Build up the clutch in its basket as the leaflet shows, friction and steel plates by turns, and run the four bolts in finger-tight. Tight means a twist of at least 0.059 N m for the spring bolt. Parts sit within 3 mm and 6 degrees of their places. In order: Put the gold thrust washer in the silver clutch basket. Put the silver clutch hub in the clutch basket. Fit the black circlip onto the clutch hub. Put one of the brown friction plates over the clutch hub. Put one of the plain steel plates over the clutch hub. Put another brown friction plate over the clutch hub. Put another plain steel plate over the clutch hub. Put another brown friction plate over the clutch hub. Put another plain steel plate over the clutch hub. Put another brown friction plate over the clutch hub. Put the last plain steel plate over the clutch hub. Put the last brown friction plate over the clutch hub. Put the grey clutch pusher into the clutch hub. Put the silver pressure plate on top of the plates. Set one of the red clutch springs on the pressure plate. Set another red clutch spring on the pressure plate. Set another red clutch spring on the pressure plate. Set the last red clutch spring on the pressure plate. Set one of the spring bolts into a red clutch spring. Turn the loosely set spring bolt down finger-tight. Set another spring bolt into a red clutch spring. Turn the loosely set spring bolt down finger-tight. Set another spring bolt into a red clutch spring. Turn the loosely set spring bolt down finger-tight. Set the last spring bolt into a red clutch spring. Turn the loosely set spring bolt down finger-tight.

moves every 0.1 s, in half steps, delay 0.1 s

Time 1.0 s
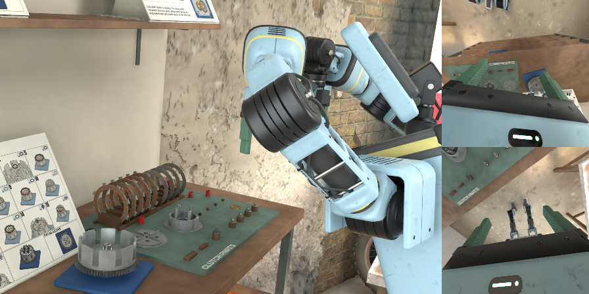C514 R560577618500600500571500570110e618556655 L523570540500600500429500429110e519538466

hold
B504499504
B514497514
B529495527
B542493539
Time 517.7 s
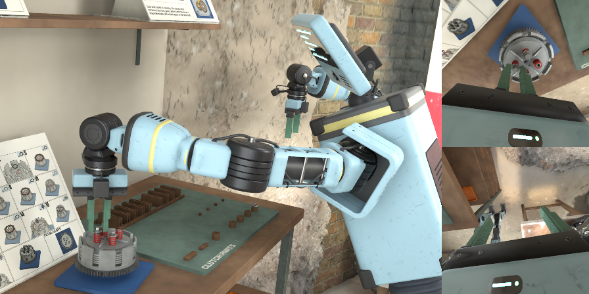C514 R572606750500600500537501593100e644572767 L439622540500600501594500535019e513574522

L500500500500394500500
L500500500500392500500
L500500500500392500500e502494502
L500500500500392500500
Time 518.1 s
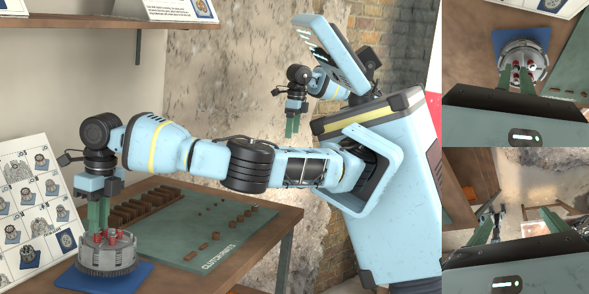C514 R572606750500600500537501593100e644573767 L439622540500600500540500592019e513575522

L500498500500392500500
L500498500500394500500
L500502500500394500500
L500502500500392500500
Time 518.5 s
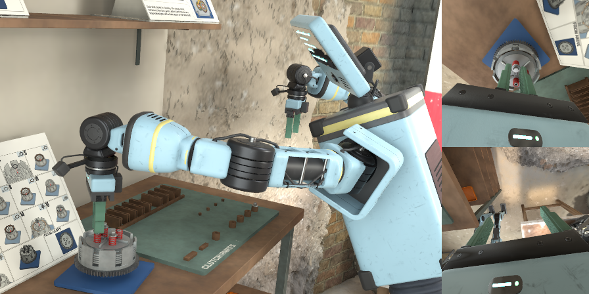C514 R572606750500600500537501593100e644573767 L439622540500600500461500592019e514575522

L500502500500392500500e498494502
L500500500500392500500
L500498500500394500500
L500500500500392498500
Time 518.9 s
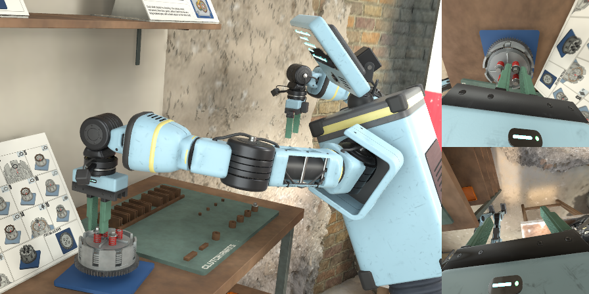C514 R572606750500600500537501593100e644573767 L439622540499600500407499536019e514574522

L500500500500396498500
L500500500500414500500
L500500500500438500500
L500500500500468500500e500492502
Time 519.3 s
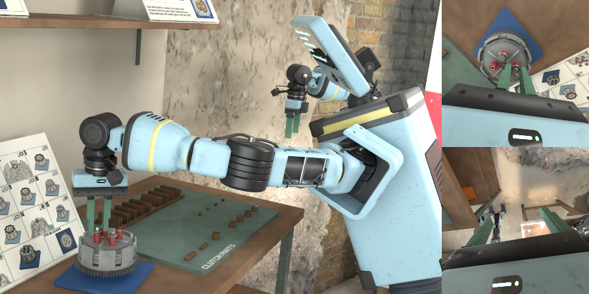C514 R572606750500600500537501593100e644573767 L439622540500600500407500464019e513574522

L500500500500490500500
hold
hold
L500500500500500500481
hold
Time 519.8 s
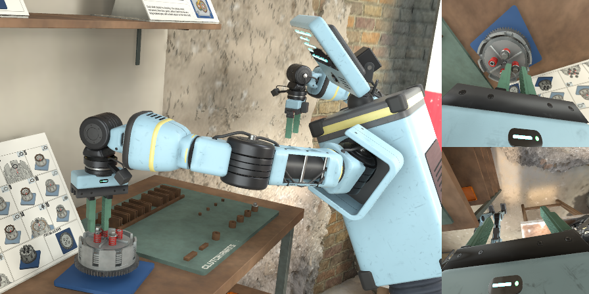C514 R572606750500600500537501593100e644573767 L439622540500600500413500451019e514573523

hold
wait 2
L500502500
L500502502500504500500
L500502502500522500500
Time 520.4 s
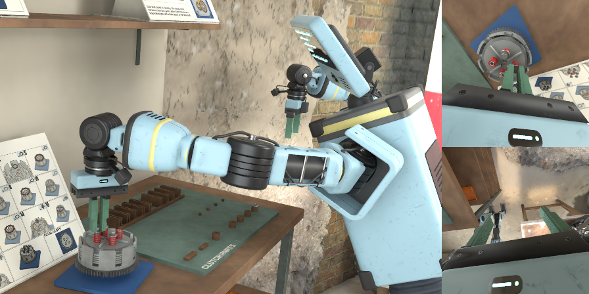C514 R572606750500600500537501593100e644573767 L439622540500600500413500451009e514573522

L500502500500546500500
L500502500500576500500
L500502500500596500500
L502502500500606500500
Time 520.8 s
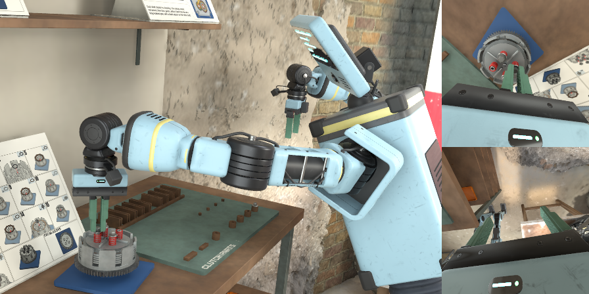C514 R572606750500600500537501593100e644573767 L439622540500600500402500482009e513574522

L502502500500608500500
L502502500500608498500e500496502
L502502500500608498500
L502502500500606500500
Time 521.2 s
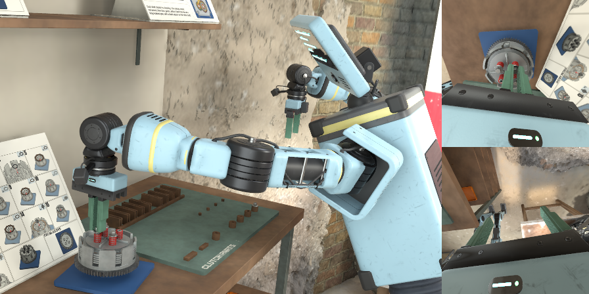C514 R572606750500600500537501593100e644573767 L439622540499600500413500549009e513574522

L502502500500606500500
L502502500500608500500
L502502498500608498500
L504502498500608498500e502496500
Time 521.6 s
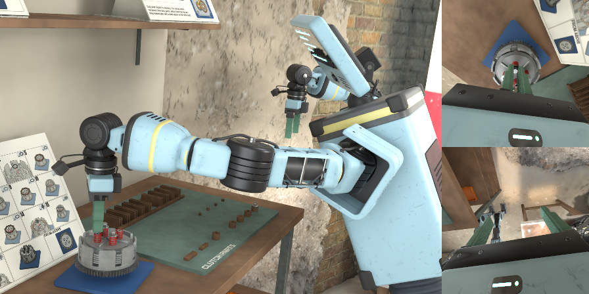C514 R572606750500600499537501593100e644573767 L438622540499600500485500599009e513575522

L504502498500608500500
L502502498500608500500
L502502498498606498500
L502502498498606500500
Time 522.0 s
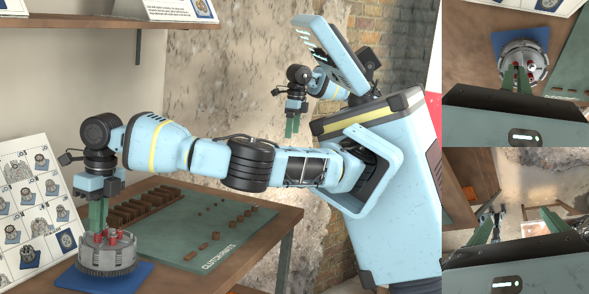C514 R572606750500600499537501593100e644573767 L438622540499600501561500579009e514575522

L502502498500608500500
L502502496500608498500
Re500500498 L500502496500608498500e500496502
L500502498498606500500
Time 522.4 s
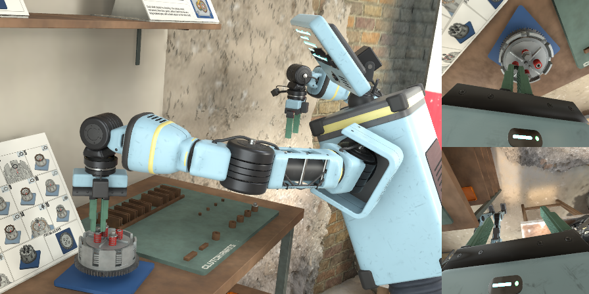C514 R572606750500600499537501593100e644573767 L439622541499600501598500521009e513575522

L502502498498606500500
L500502498500608500500
L500500498500608500500
L500500498500608500500e500496500
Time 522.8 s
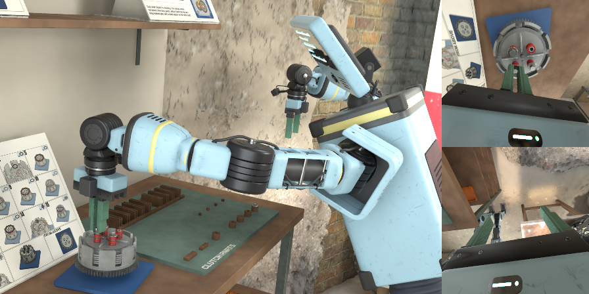C514 R572606750500600500537501593100e644573767 L439622540500600501577500436009e513575522

L500500498498604500500
L500500498498584500500
L500500498500562500500
L500500498500534500500
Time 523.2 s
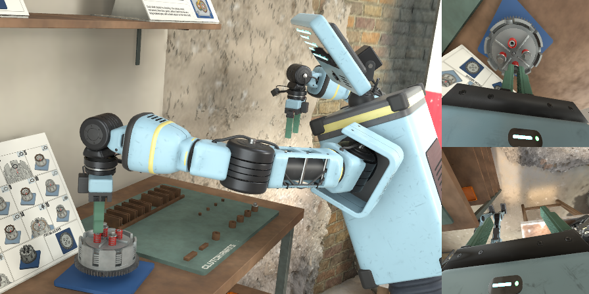C514 R572606750500600499537501593100e644572767 L439622540500600500514500401009e513575522

hold
hold
L500500500500500500514
L500500500500500500510
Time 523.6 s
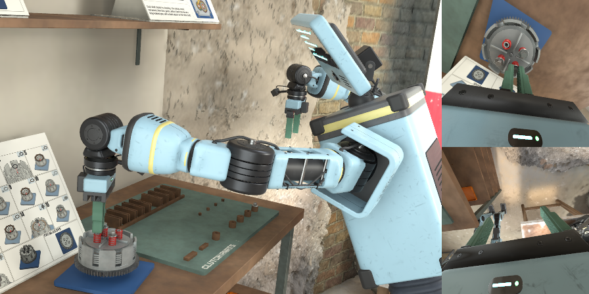C514 R572606750500600499537501593100e644572767 L439622540500600500499500400009e514575522

hold
hold
L500500500500496500500
L500500500500478500500
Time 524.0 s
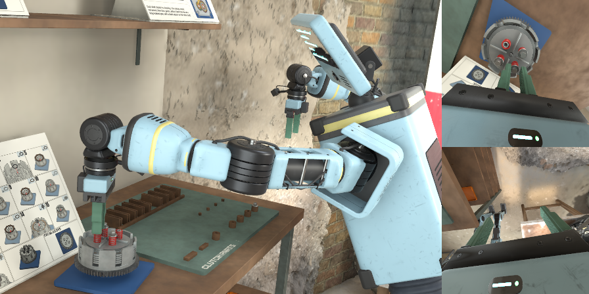C514 R572606750500600500537501593100e644572767 L439622540500600500499500400019e514575522

L500500500500454500500
L500500500500426498500
L500500500500404498500
Re500500498 L500500502500394500500e500494500
